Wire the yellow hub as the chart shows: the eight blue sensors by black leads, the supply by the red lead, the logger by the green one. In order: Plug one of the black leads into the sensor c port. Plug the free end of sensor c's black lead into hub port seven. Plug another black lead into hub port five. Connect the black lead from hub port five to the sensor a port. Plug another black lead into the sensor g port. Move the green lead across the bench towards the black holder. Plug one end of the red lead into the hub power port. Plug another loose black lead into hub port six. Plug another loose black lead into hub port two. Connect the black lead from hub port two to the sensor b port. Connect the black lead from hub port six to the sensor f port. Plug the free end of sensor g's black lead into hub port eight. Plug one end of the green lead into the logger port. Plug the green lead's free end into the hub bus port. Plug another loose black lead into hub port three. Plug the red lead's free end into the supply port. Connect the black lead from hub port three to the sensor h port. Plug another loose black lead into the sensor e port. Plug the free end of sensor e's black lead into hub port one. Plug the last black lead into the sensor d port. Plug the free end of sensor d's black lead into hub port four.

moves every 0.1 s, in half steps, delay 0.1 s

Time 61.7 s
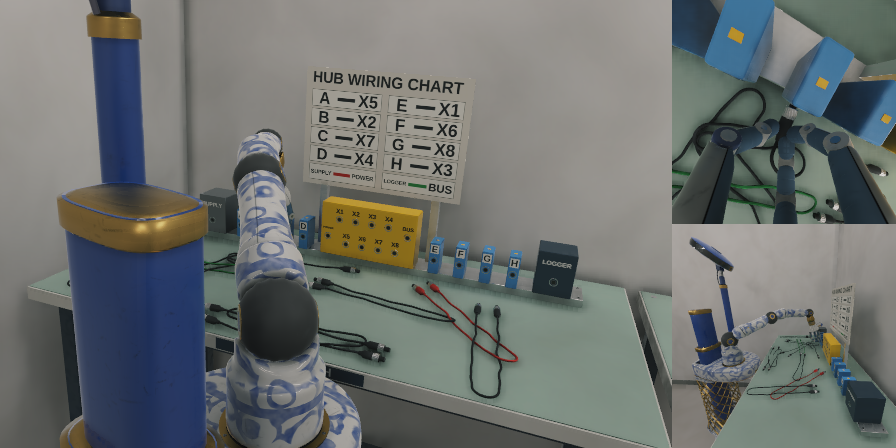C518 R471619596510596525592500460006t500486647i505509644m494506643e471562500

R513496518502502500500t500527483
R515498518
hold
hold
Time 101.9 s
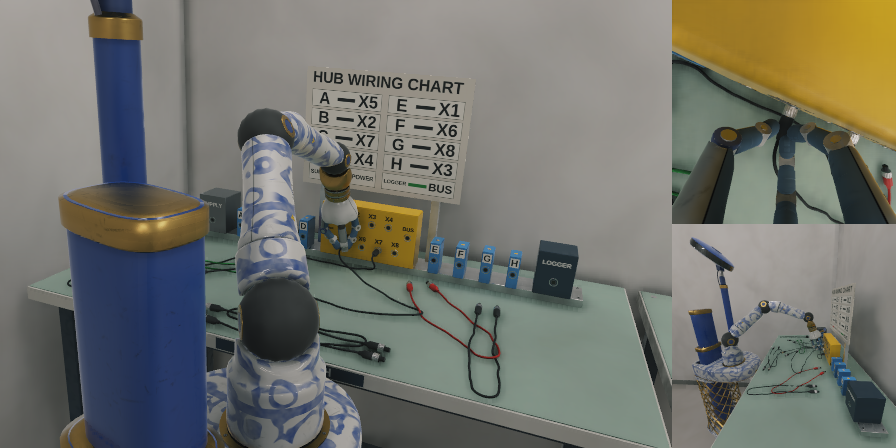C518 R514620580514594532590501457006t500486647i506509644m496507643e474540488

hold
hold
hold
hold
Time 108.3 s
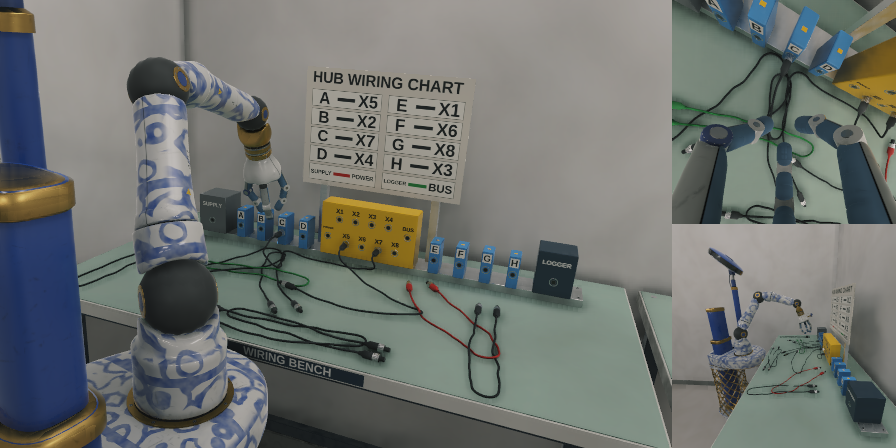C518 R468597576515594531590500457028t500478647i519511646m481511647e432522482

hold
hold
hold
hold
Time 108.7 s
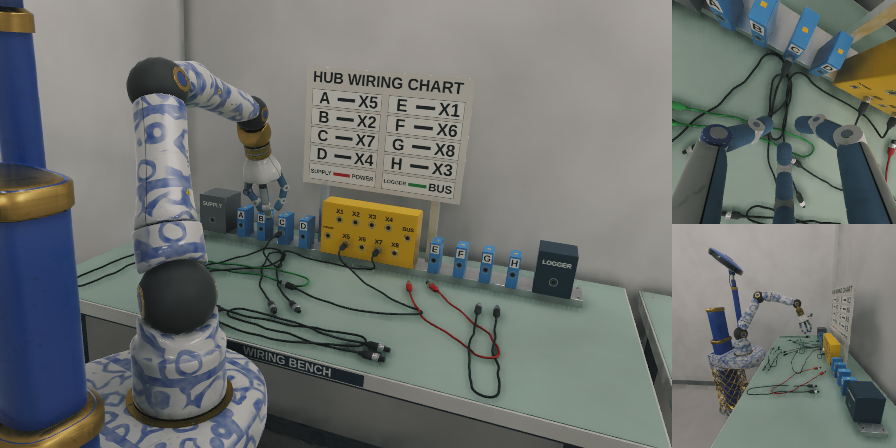C518 R468597576514594531590501457028t500478647i519511646m481511647e431522482

hold
hold
hold
hold
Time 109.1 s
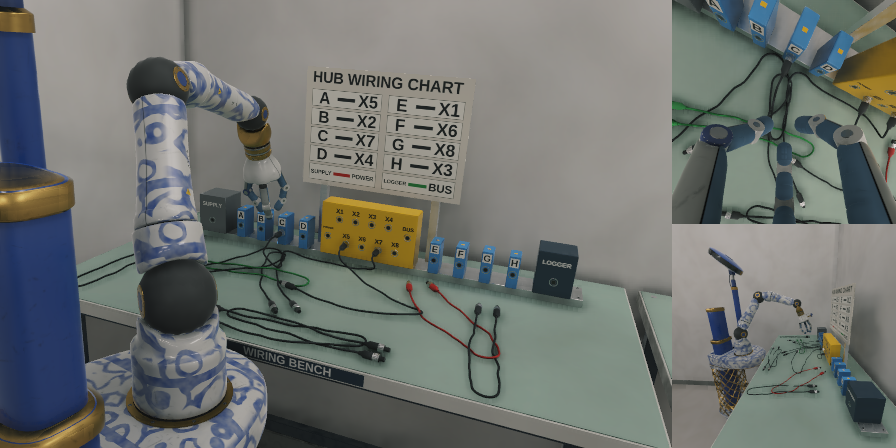C518 R468597576514594531590501457028t500478647i519511646m481511647e431522482

R508504488498492500500
R516508477496482499500
R527510459494470499500
R537510445492460499500
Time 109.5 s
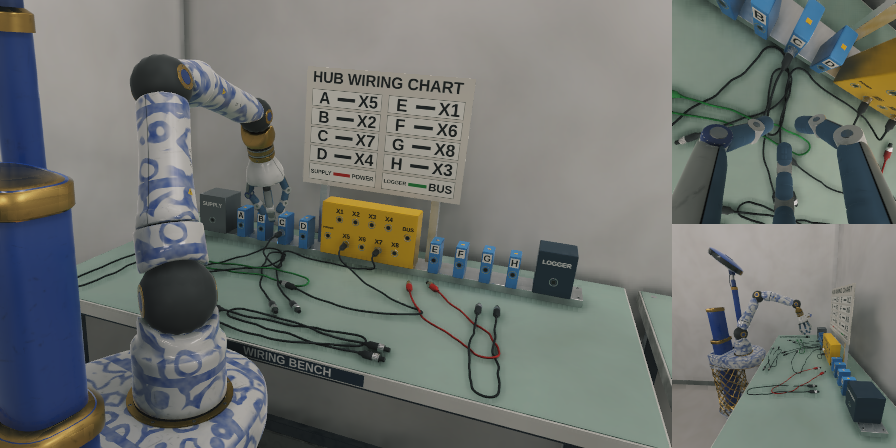C518 R470598572512594531594499465028t500478647i519511646m481511647e433521480

R550510428490446500500
R558508416490438500500
R561510410492432501500
R561518408492430501500
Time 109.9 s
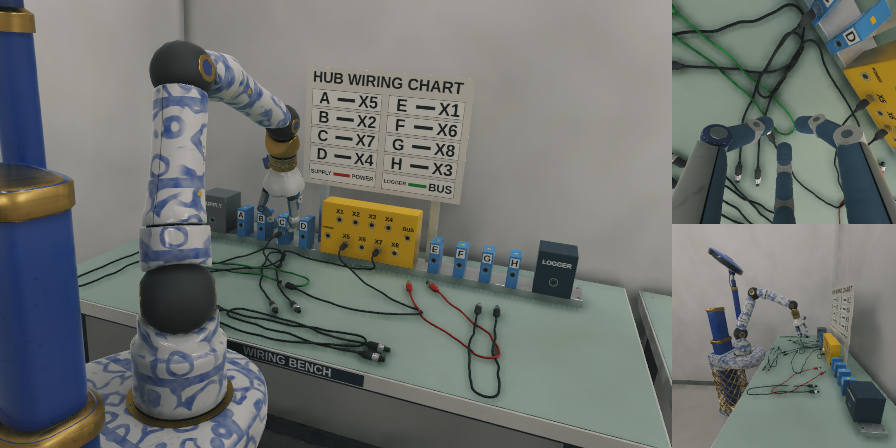C518 R480601557501596528600498504028t500478647i519511646m481511647e443515472

R558540416494430503500
R549560432496434503500
R534568453498446502500
R518564474500460502500
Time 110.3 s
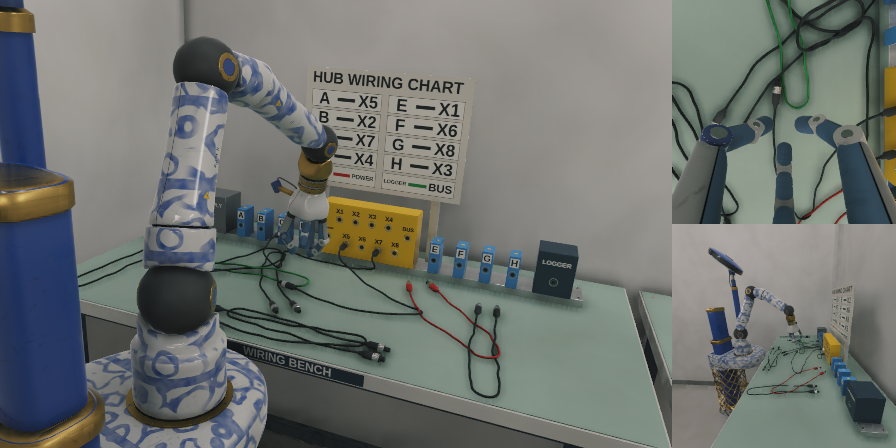C518 R491612540487597522584499554028t500478647i519511646m481511647e455514470

R506548491500478502500
R503534495
R500518498
Re493504507
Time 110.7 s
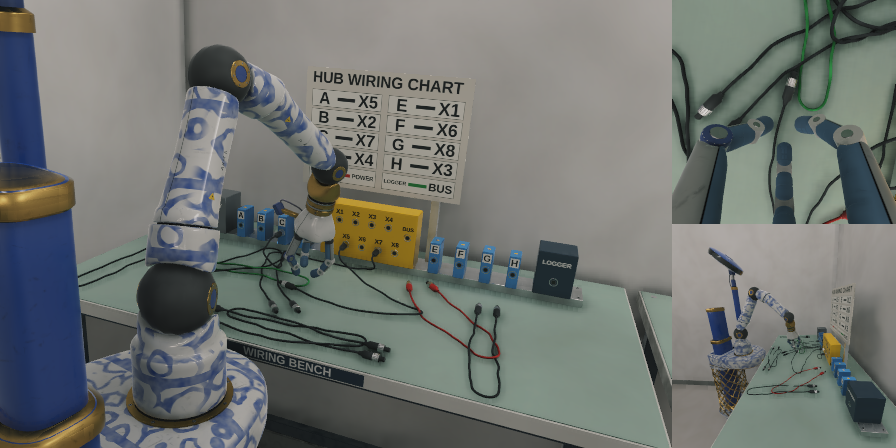C518 R492620538484596521578500562028t500478647i519511646m481511647e457516474

hold
R500498500
hold
hold
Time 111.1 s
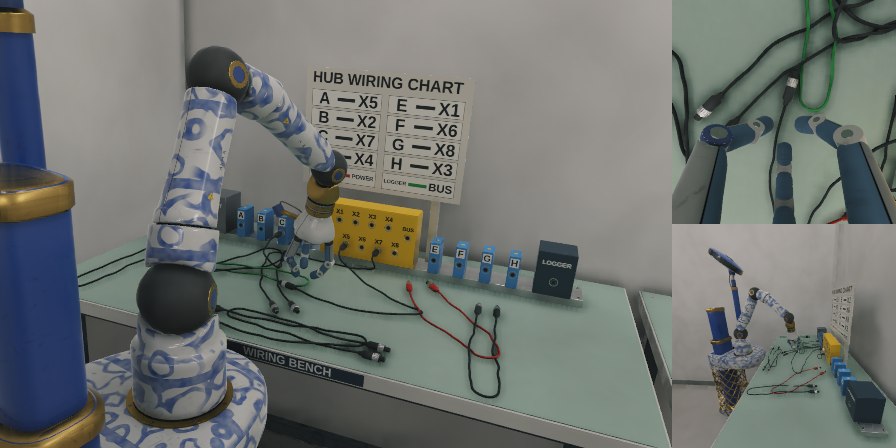C518 R492620538484596521579500562028t500478647i519511646m481511647e456516475

hold
hold
hold
hold
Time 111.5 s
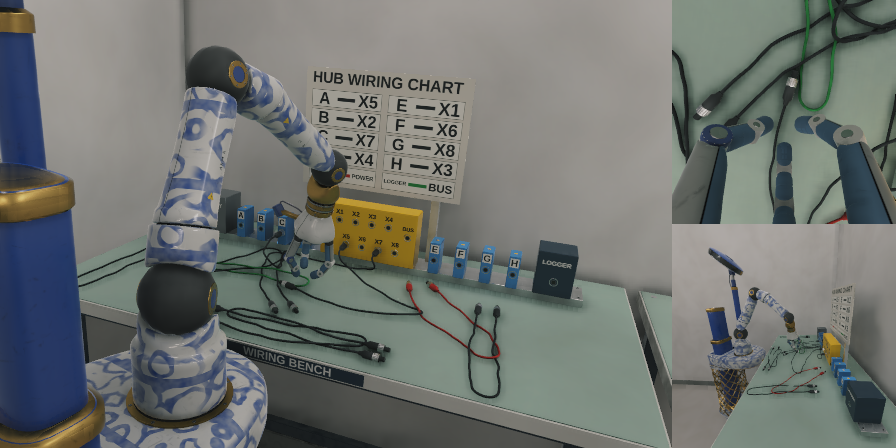C518 R492620538484597521579500562028t500478647i519511646m481511647e456516475

hold
hold
hold
hold
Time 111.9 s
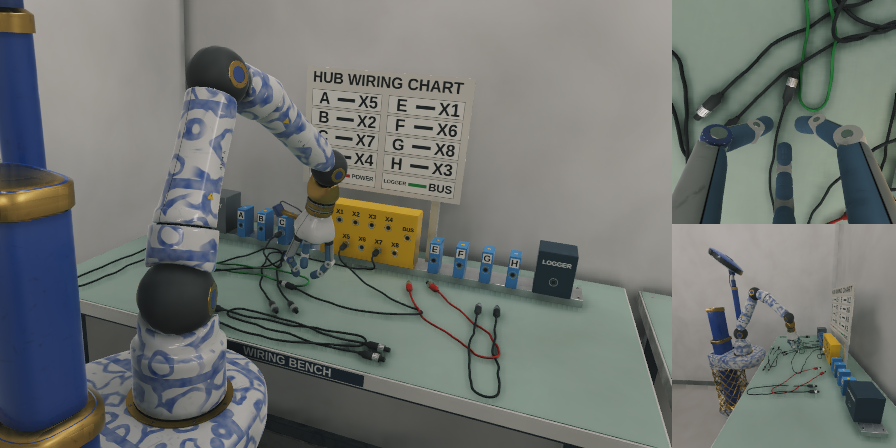C518 R492620538484597521579500562028t500478647i519511646m481511647e456516475

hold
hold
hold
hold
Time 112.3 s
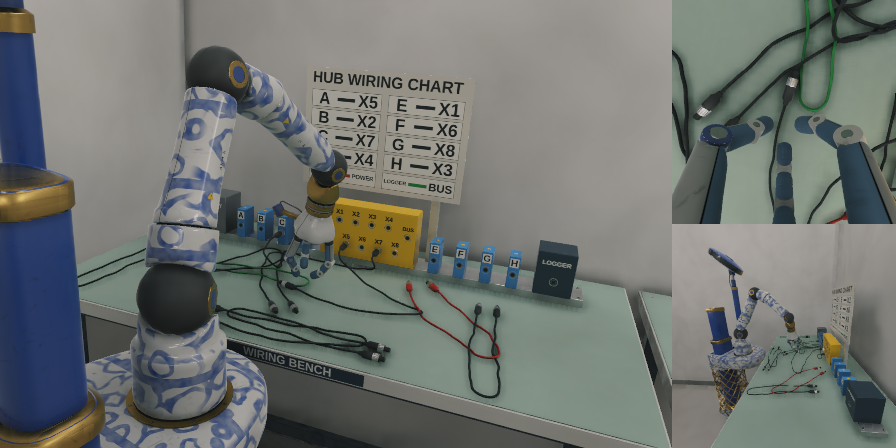C518 R492620538484597521579500562028t500478647i519511646m481511647e456516475

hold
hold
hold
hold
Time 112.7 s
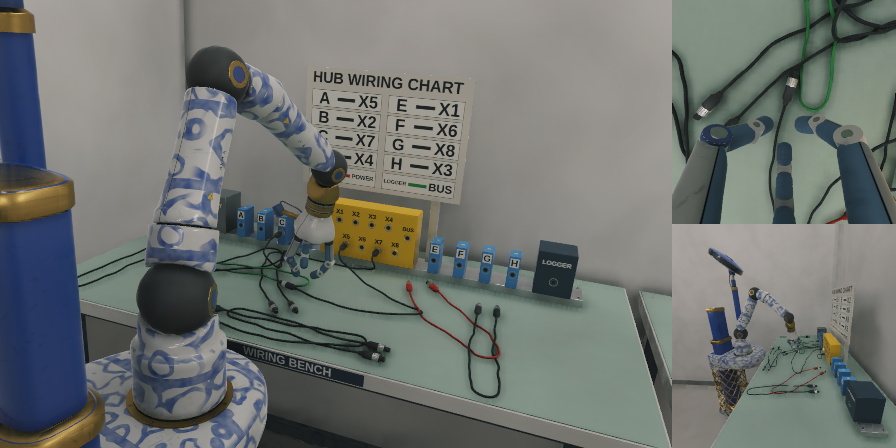C518 R492620538484597521579500562028t500478647i519511646m481511647e456516475

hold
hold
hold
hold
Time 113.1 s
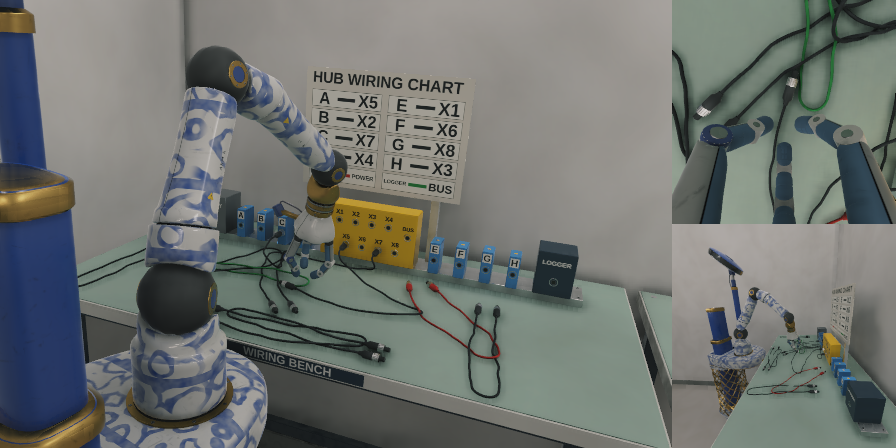C518 R492620538484597521579500562028t500478647i519511646m481511647e456516475

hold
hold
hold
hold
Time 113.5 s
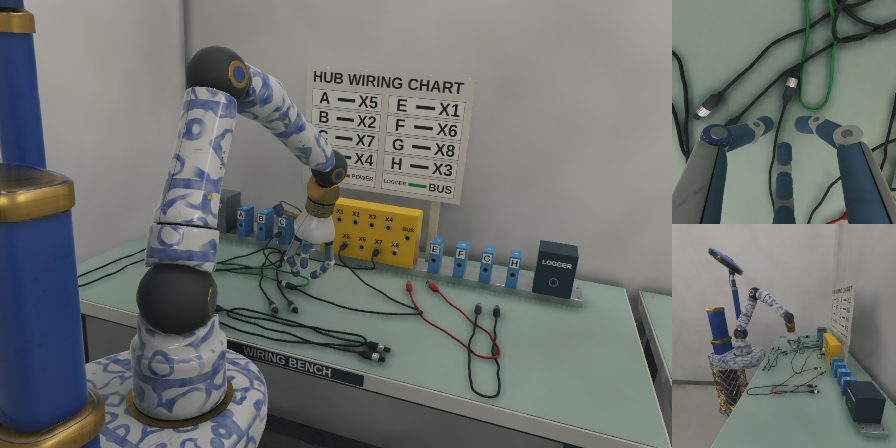C518 R492620538484597521579500562028t500478647i519511646m481511647e456516475

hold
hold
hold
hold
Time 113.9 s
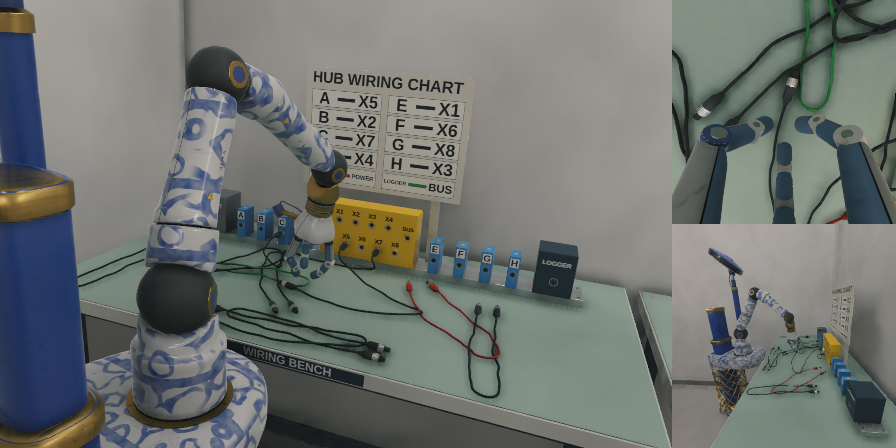C518 R492620538484597521579500562028t500478647i519511646m481511647e456516475

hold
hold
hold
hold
